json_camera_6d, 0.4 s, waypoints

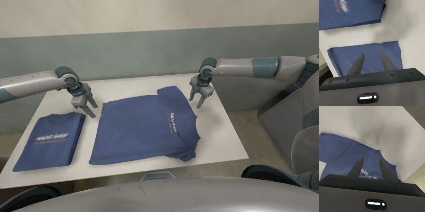R 223 -21 752, 0 59 81, 53 68 -50, 59. L -391 30 715, 0 59 80, -11 -80 59, 59. Base. Head -5 55. Camera 1559, 0 -57 -82
{"right": {"position": [0.223, -0.021, 0.752], "rotation": [0.847, -0.425, 0.318, 0.531, 0.684, -0.500], "gripper": 0.059}, "left": {"position": [-0.391, 0.030, 0.715], "rotation": [-0.994, 0.091, -0.061, -0.110, -0.800, 0.590], "gripper": 0.059}, "base": [0.000, 0.000, 0.000], "head": [-0.089, 0.960]}

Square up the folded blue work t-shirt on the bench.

{"right": {"position": [0.222, -0.029, 0.790], "rotation": [0.963, -0.220, 0.156, 0.270, 0.790, -0.551], "gripper": 0.059}, "left": {"position": [-0.392, 0.020, 0.756], "rotation": [-0.995, 0.081, -0.058, -0.100, -0.817, 0.568], "gripper": 0.059}, "base": [0.000, 0.000, 0.000], "head": [-0.091, 0.959]}
